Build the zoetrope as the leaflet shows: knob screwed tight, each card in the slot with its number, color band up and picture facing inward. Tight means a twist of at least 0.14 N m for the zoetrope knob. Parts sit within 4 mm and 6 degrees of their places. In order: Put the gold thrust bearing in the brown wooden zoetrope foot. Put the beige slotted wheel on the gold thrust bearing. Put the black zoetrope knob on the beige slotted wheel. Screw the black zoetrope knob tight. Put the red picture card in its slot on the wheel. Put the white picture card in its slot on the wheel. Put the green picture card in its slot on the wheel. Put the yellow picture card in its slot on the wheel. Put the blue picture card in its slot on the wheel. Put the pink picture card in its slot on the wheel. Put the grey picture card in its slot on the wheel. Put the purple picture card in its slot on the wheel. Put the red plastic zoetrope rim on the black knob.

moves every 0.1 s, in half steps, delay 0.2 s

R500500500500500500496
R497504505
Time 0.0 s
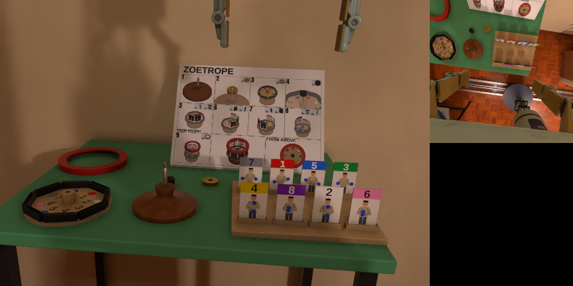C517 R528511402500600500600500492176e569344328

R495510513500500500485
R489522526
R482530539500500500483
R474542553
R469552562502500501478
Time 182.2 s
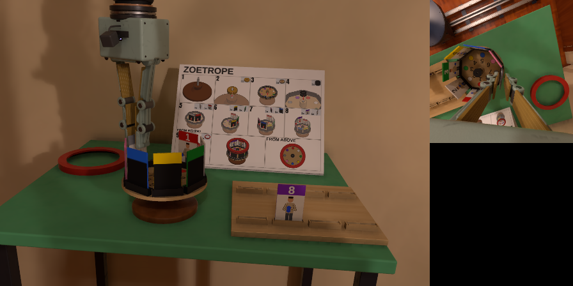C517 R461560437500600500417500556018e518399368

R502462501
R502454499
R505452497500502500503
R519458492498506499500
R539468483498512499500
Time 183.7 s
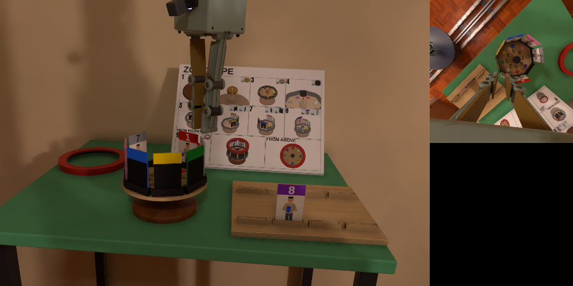C517 R502547421499600501448498585021e545370357

R593506460497528497500
R590508463499528496500
R583512466499528496500
R574516472497530497500
R559530478497532497500
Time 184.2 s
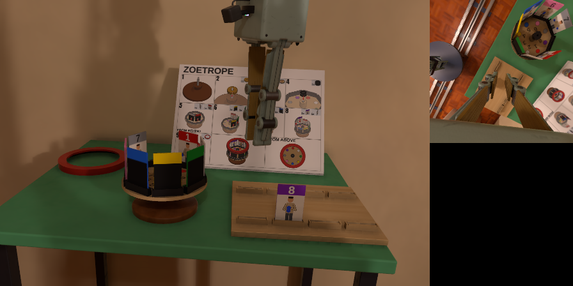C517 R527549411499600501473498596024e558363355

R541544486497532497500
R520556493499528496500
R509560496499522496497
R501558496499514498500
R500550500501506498497
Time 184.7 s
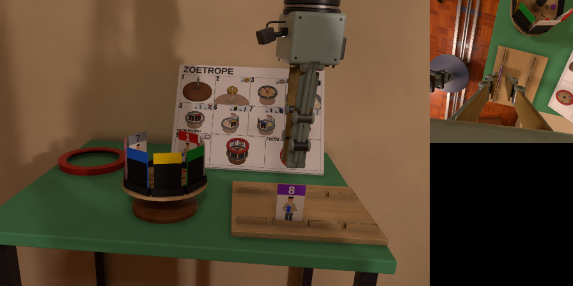C517 R539560406499600500501500600024e559369363

R500542500
R500534500502500501500
R500524500
R501514498
R501508498
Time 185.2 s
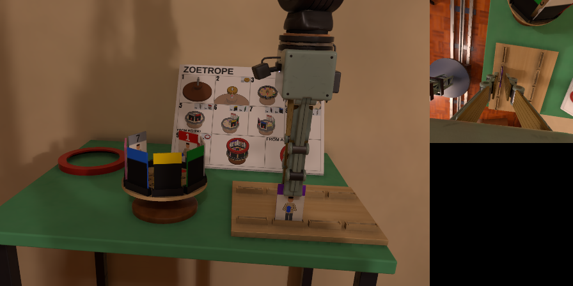C517 R539572406500600500506500600019e556377370

hold
hold
hold
R500500500500500500481
hold
hold
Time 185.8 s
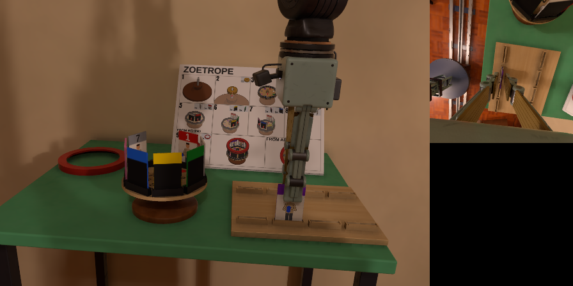C517 R539573406500600500506500600019e555377370

hold
hold
hold
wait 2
R499496502
R499490502
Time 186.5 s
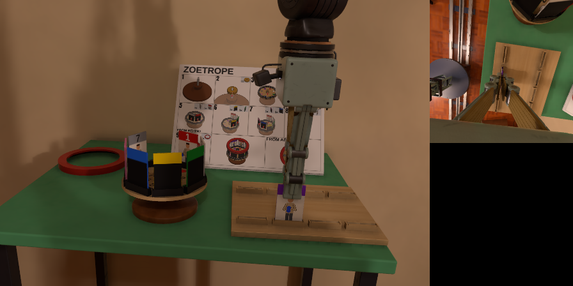C517 R539573406500600500506500600001e555377370

R498484499
R498476499
R498464499
R498452499
R498440501
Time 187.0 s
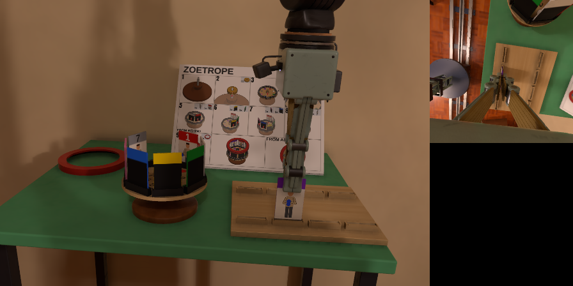C517 R539569406500600501506499600001e556375368

R497430503498500499500
R495420503
R490416506498498499500
R482414512
R472418522498496499500
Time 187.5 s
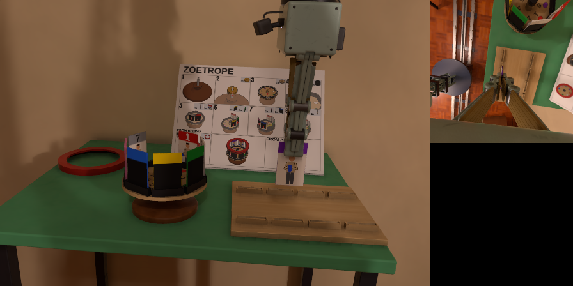C517 R537548407500600501505499600001e562361353

R456432528498494499500
R441448534498492499500
R429470544498492499500
R421484550500492500500
R417496551501492502500
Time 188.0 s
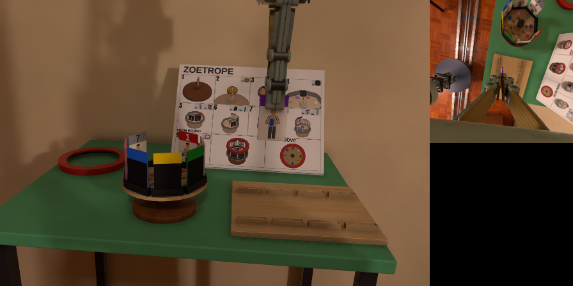C517 R527531414501600500500500600001e562356346

R415500550501490502500
R414502552501490502500
R413504556503492503500
R414502554503492503500
R411504555503490503500
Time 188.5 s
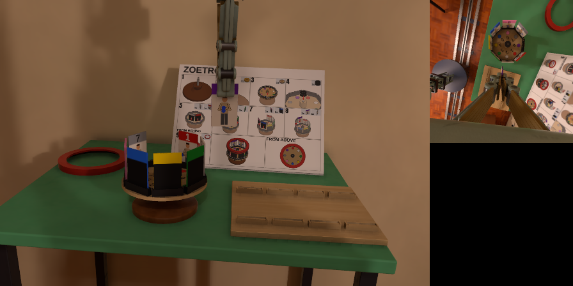C517 R504530427502600498492502600001e550365353

R411506555503490503500
R414510552503492505500
R427516543503492505500
R440524534503494505500
R460538520503496503500
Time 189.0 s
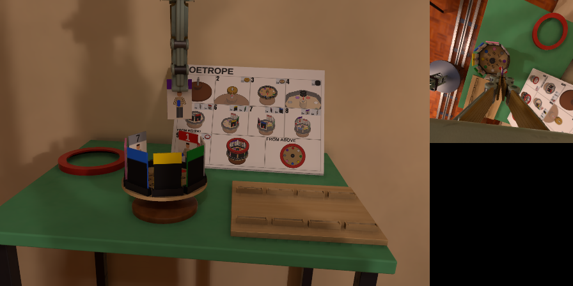C517 R479531443502600498484502599001e535382363

R476550512
R492560506503498503500
R500560500
R502556499
R502548499
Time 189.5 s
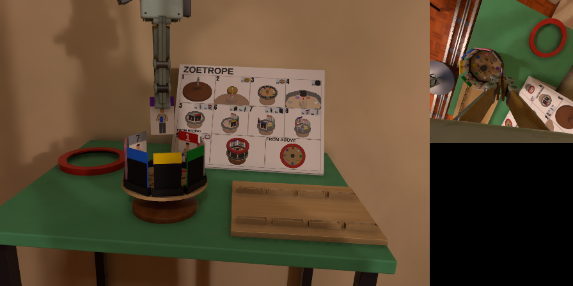C517 R473544446501600499481501598001e529391368

R500538500
R500528500
R501516498
R501510498
hold
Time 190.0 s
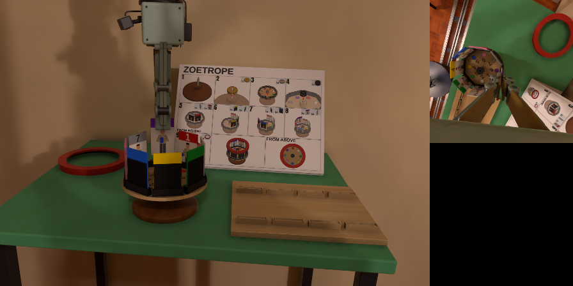C517 R473553446501600500481500598001e527395371

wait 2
R500502500
R500506500
R498508499
R498510499
R498512499
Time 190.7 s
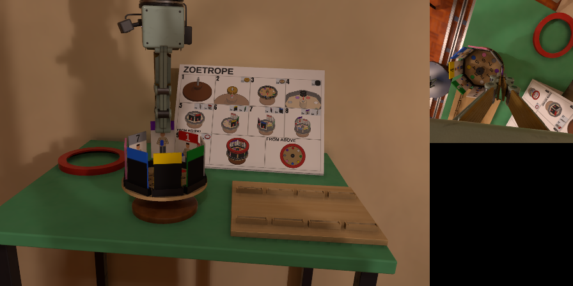C517 R473555446500600500481500598001e527396371

R500512500
R500510500
R500510500
R500512500
R500510500
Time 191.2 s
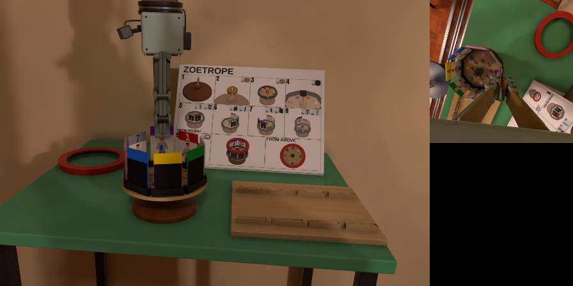C517 R473558446500600500481500598001e526398372

R499506502
R499504502
hold
hold
R500502500500500500514
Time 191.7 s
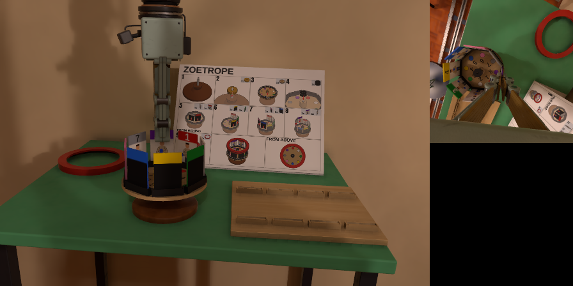C517 R473560446500600500481500598001e526399373

R498502499500500500512
hold
hold
hold
hold
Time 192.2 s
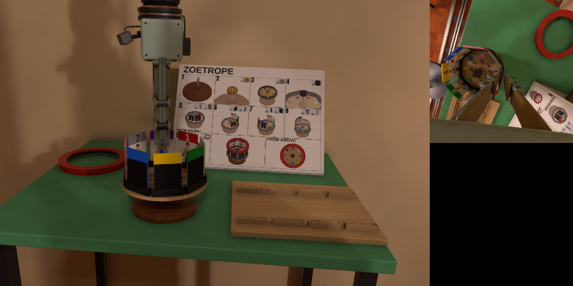C517 R473560446500600500481500598018e525399373

hold
hold
hold
hold
R500494500
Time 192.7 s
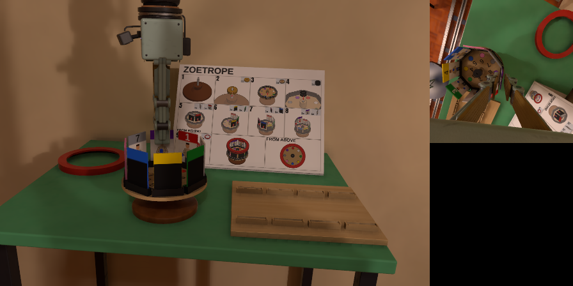C517 R473560446500600500481500598018e525399373

R501486498
R501474498
R500466500
R500456500
R498454501500500500505
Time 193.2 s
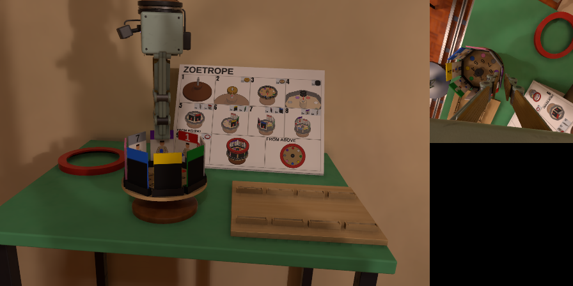C517 R473555445500600500481500598018e527396371

R485460509500496500500
R473472518500490500511
R455492532498484499500
R442508541498480499508
R429522550500476500500
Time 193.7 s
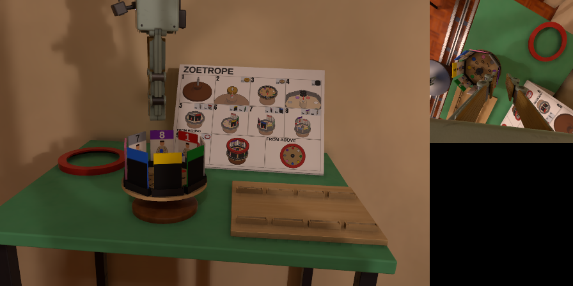C517 R469546448500600500476500597029e527393369

R422526552502474501506
R420528554502474501500
R424534553503474503500
R432544548503476503503
R439552542503480503500
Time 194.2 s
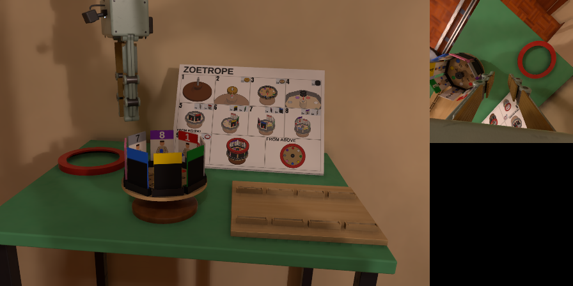C517 R447552463502600498452502588043e513421379

R445564537503484503500
R453568531505486505500
R464566526505488505500
R474562520503492503500
R484560514503496503500
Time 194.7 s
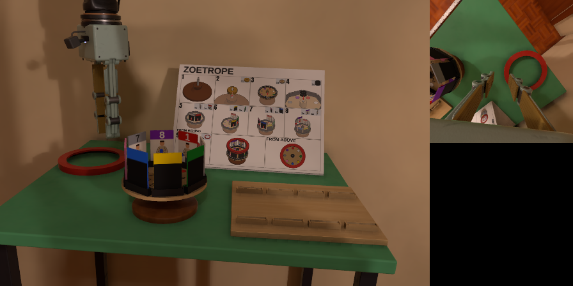C517 R435566471501600499440502580046e506445384

R492558508503498503500
R497546503
R498538501
R500524500
R499512502
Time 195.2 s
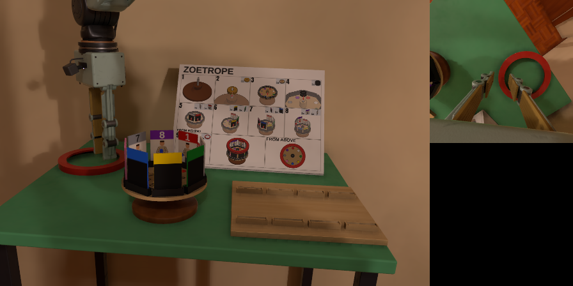C517 R432580474501600499438501578046e503460387

R499506502
hold
hold
hold
R501504498
